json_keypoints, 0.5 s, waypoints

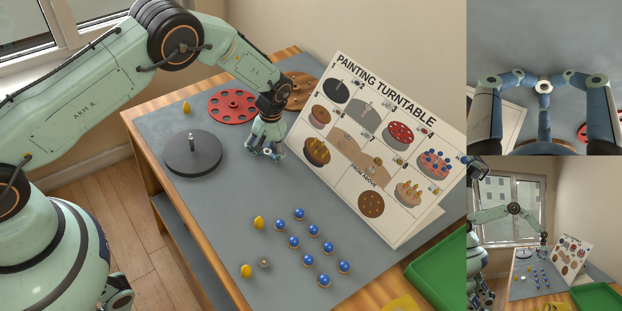R 602 50 9, 0 0 -100, -11 99 0, 22, tips 0 -20 133, 16 9 133, -17 10 133. Base. Camera 152 -520 844, 33 56 -76, 86 -52 -1
{"arm": {"points": [601.9, 49.9, 129.3, 604.5, 29.0, 9.3, 599.8, 70.8, 9.3], "thumb": [0.0, -19.6, 133.4], "index": [15.9, 9.0, 133.4], "middle": [-16.7, 9.5, 133.2]}, "base": [0.0, 0.0, 0.000]}

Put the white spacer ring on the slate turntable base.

{"arm": {"points": [600.2, 50.9, 153.3, 602.0, 37.5, 33.3, 598.9, 64.4, 33.3], "thumb": [0.0, -17.3, 130.6], "index": [10.9, 6.0, 129.5], "middle": [-11.6, 7.4, 129.5]}, "base": [-0.3, 0.4, 0.000]}
